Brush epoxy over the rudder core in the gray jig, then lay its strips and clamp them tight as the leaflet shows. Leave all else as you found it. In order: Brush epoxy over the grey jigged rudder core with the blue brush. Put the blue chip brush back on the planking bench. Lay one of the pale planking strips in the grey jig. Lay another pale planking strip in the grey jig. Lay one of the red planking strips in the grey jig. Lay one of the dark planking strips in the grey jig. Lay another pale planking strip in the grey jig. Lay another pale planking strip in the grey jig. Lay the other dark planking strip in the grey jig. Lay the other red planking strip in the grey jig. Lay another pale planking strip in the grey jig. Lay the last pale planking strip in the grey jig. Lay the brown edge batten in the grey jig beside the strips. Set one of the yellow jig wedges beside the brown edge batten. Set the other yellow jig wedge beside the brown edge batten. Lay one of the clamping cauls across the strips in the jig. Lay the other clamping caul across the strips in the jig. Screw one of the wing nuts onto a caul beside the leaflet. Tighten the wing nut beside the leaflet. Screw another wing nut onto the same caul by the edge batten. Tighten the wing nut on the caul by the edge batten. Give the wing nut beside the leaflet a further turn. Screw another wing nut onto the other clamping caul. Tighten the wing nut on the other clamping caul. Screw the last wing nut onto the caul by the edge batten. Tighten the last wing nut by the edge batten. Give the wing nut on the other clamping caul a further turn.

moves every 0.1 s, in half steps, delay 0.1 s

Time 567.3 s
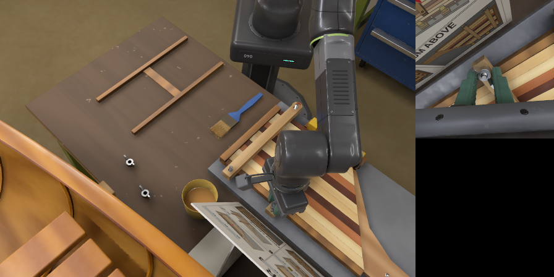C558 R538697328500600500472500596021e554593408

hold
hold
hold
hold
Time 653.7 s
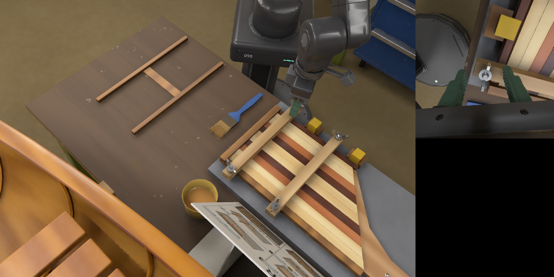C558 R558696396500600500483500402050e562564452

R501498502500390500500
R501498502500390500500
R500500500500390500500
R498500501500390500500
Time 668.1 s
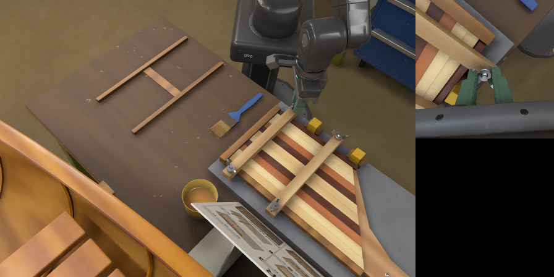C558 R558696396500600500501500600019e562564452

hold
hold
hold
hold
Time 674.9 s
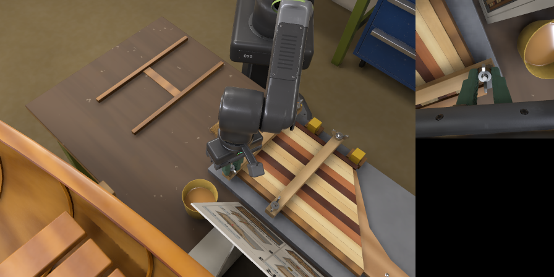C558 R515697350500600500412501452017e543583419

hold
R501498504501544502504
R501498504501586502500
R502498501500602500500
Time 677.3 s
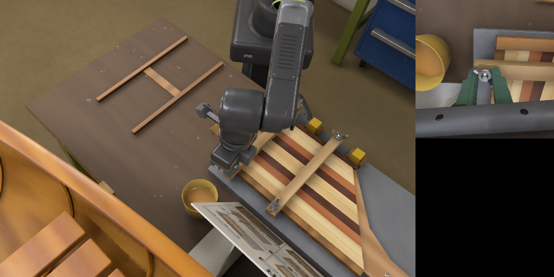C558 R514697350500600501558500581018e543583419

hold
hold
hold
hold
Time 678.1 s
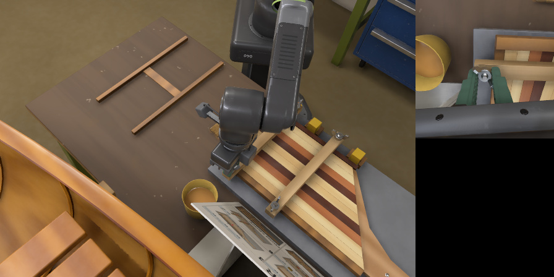C558 R514697350500600501559500581019e543583419

hold
hold
hold
R502498501500504500521
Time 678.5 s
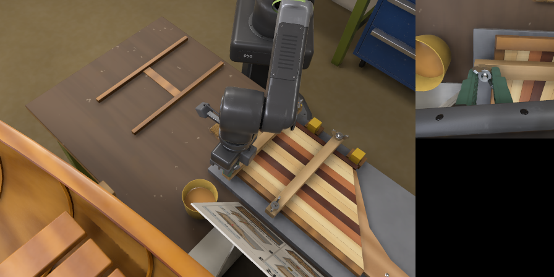C558 R514697350500600501559500581019e543583419

hold
hold
hold
R499496502
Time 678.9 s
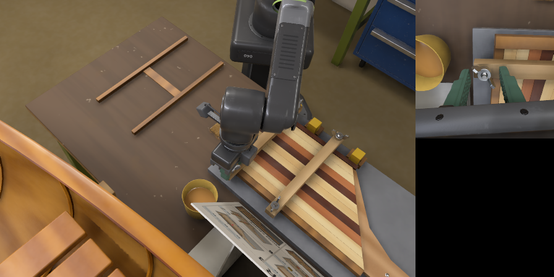C558 R515697350500600501560500580040e543583419

R499478502
R501456502
R500430506
R498410515
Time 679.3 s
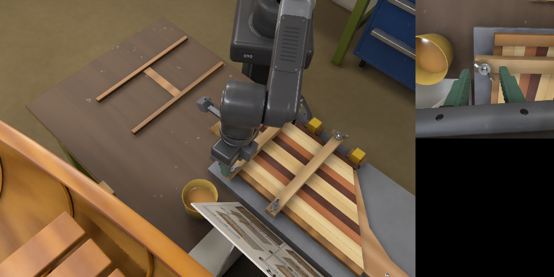C558 R515688351500600500560500580040e543580424

R491408534
R483418552
R479436572
R474454586
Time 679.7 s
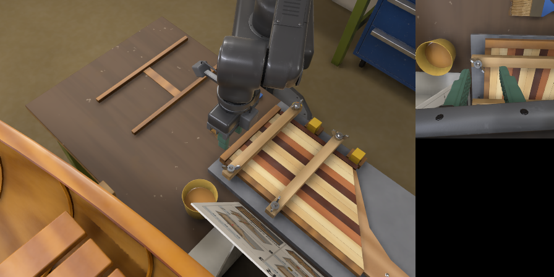C558 R511670361500600500560500580040e544570438

R472466593
R471472595
R471476597
R473476597
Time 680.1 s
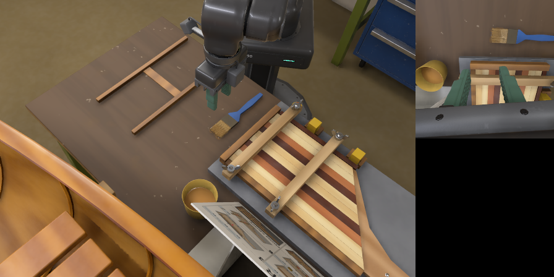C558 R505664382500600500560500580040e544563454

R473476591
R477480581
R482486561
R489490541
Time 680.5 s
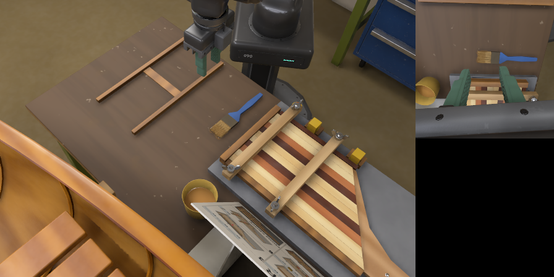C558 R500660399500600500560500580040e545559467

R495494520
R500498508
R501498502
hold
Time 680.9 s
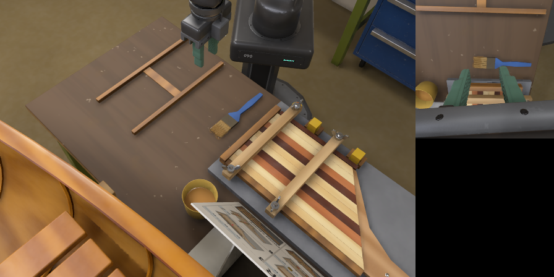C558 R499659401500600501560500580040e546559469

hold
hold
hold
hold
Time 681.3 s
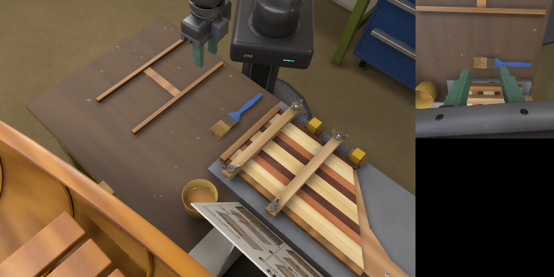C558 R499659401500600501560500580040e546559469

hold
hold
hold
hold
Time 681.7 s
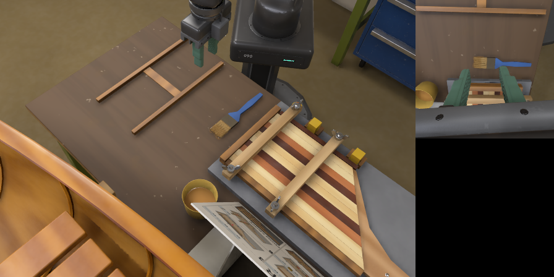C558 R499659401500600501560500580040e546559469

hold
hold
hold
hold
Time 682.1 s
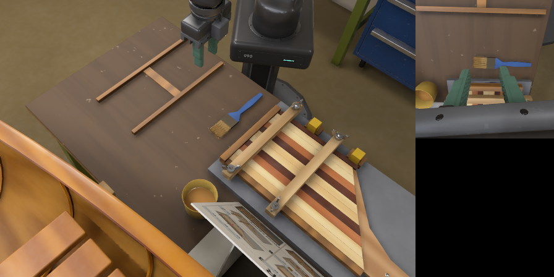C558 R499659401500600501560500580040e546559469

hold
hold
hold
hold
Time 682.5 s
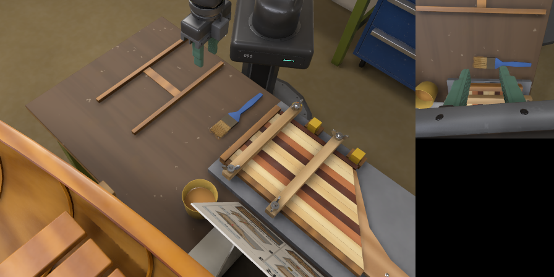C558 R499659401500600501560500580040e546559469

hold
hold
hold
hold
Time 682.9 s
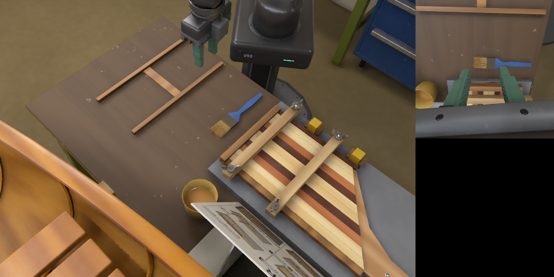C558 R499659401500600501560500580040e546559469

hold
hold
hold
hold
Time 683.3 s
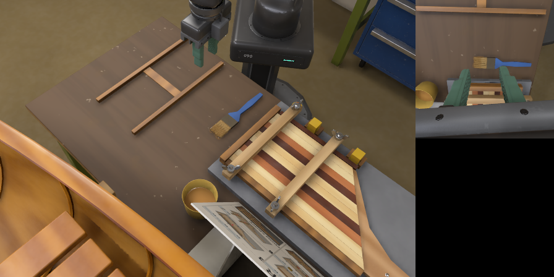C558 R499659401500600501560500580040e546559469

hold
hold
hold
hold
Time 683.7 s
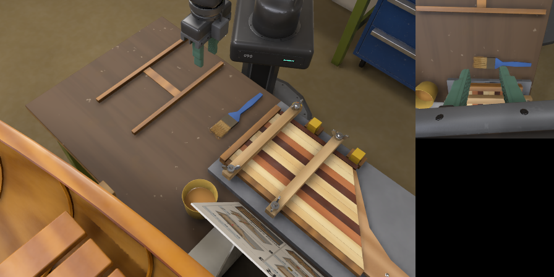C558 R499659401500600501560500580040e546559469

hold
hold
hold
hold
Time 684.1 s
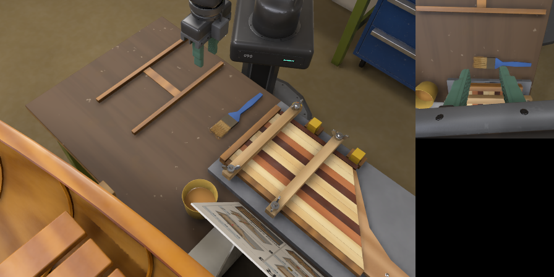C558 R499659401500600501560500580040e546559469

hold
hold
hold
hold
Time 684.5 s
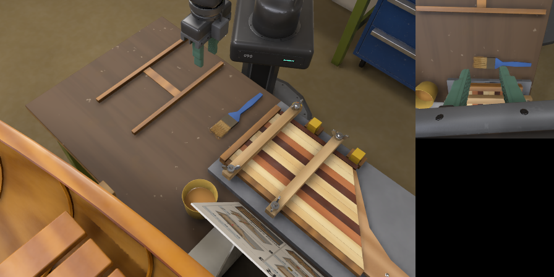C558 R499659401500600501560500580040e546559469

hold
hold
hold
hold
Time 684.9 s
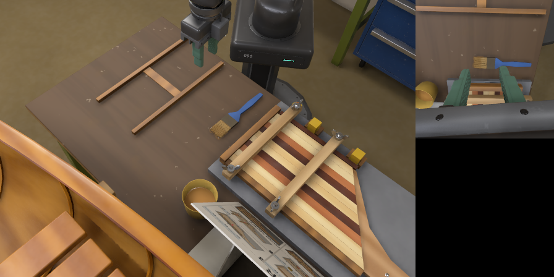C558 R499659401500600501560500580040e546559469

hold
hold
hold
hold
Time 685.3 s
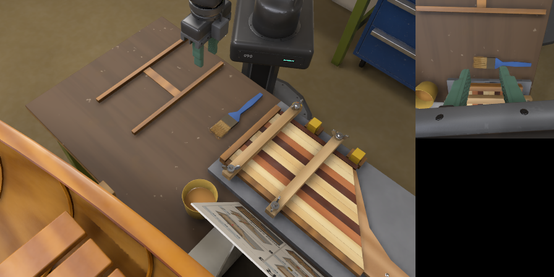C558 R499659401500600501560500580040e546559469

hold
hold
hold
hold
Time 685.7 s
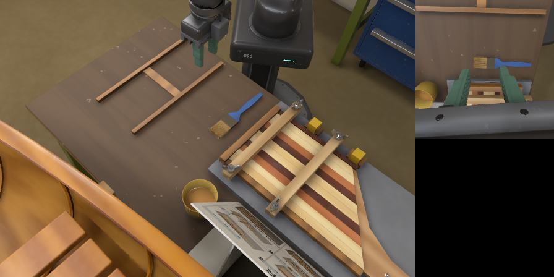C558 R499659401500600501560500580040e546559469

hold
hold
hold
hold
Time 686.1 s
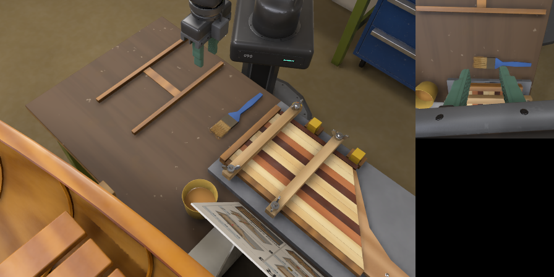C558 R499659401500600501560500580040e546559469

hold
hold
hold
hold
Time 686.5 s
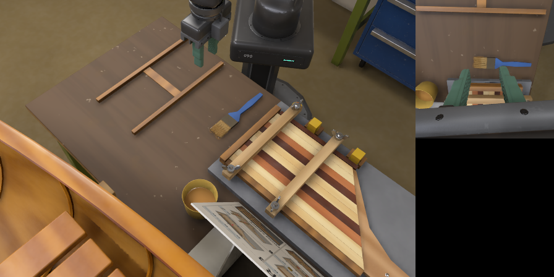C558 R499659401500600501560500580040e546559469

hold
hold
hold
hold
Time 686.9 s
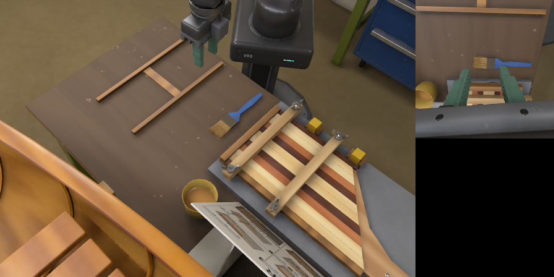C558 R499659401500600501560500580040e546559469

hold
hold
hold
hold
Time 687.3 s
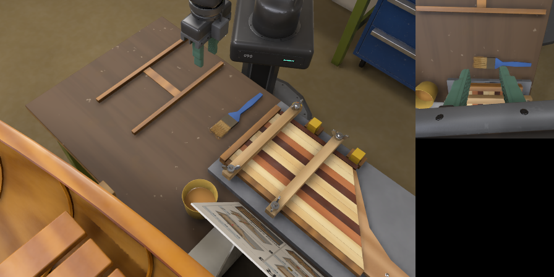C558 R499659401500600501560500580040e546559469

hold
hold
hold
hold
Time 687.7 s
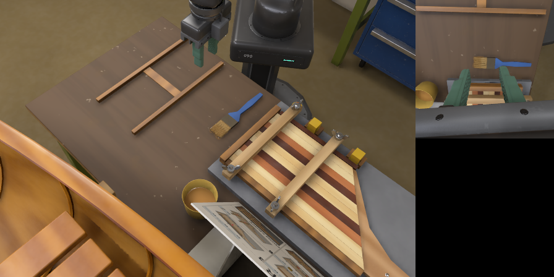C558 R499659401500600501560500580040e546559469

hold
hold
hold
hold
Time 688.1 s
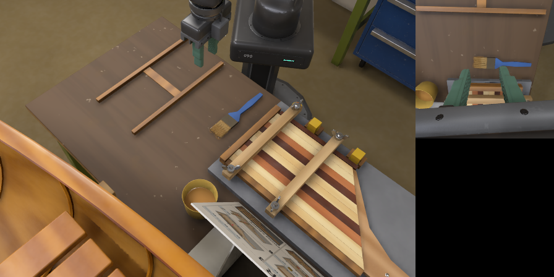C558 R499659401500600501560500580040e546559469

hold
hold
hold
hold
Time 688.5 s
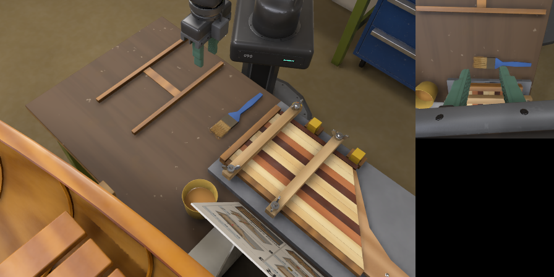C558 R499659401500600501560500580040e546559469

hold
hold
hold
hold
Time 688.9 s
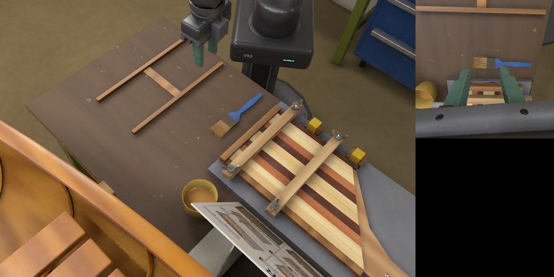C558 R499659401500600501560500580040e546559469

hold
hold
hold
hold
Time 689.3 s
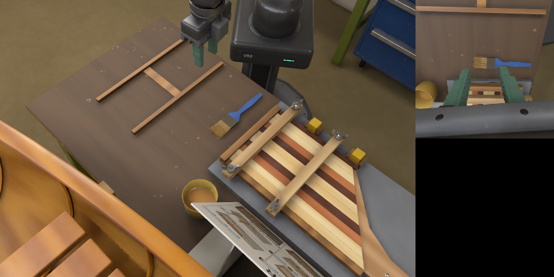C558 R499659401500600501560500580040e546559469

hold
hold
hold
hold
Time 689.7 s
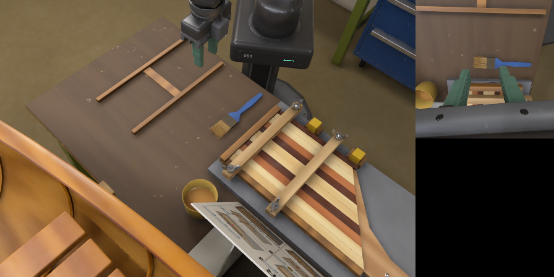C558 R499659401500600501560500580040e546559469

hold
hold
hold
hold
